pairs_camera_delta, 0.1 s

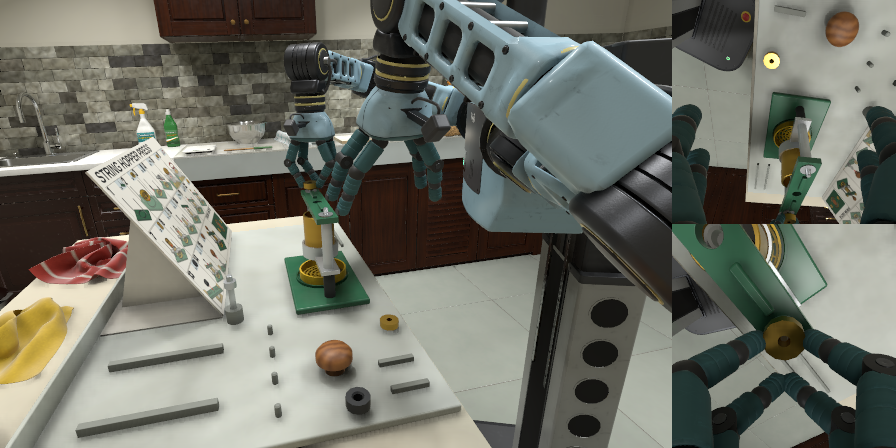R -43 -91 794, 4 94 34, -92 -10 38, 22, tips 18 -19 130, 19 19 131, -19 5 131, -19 -5 131. L 64 -42 508, -6 84 54, -93 15 -33, 112, tips 18 66 131, 19 -66 131, -19 -67 131, -19 66 131. Base. Camera 377, -4 -94 -34

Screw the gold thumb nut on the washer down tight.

R: position x=+4 y=+1 z=-2 rotation rx=+0.3 ry=+11.3 rz=+4.1 grip=-15 thumb thumb_x=+0 thumb_y=+12 thumb_z=-4 index index_x=+0 index_y=-19 index_z=-8 middle middle_x=+0 middle_y=-20 middle_z=-11 ring ring_x=+0 ring_y=+19 ring_z=-10 | L: position x=+0 y=+0 z=+0 thumb thumb_x=+0 thumb_y=+0 thumb_z=+0 index index_x=+0 index_y=+0 index_z=+0 middle middle_x=+0 middle_y=+0 middle_z=+0 ring ring_x=+0 ring_y=+0 ring_z=+0 | base forward=+0 left=+0 turn_left=+0.0
